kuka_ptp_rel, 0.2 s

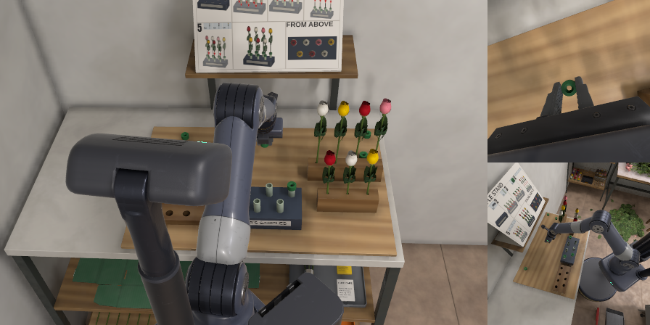R joints 52 56 69 5 33 -11, 452 -492 888, 27 -27 -93, -71 -71 0, 24. Torso joints 529. Base. Camera -423 293 2014, 54 -43 -72, -66 -75 -5

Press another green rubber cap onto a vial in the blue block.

PTP_REL {A1 0.78, A2 -4.77, A3 6.63, A4 0.83, A5 -1.78, A6 -1.52}
GRIP(0.4)
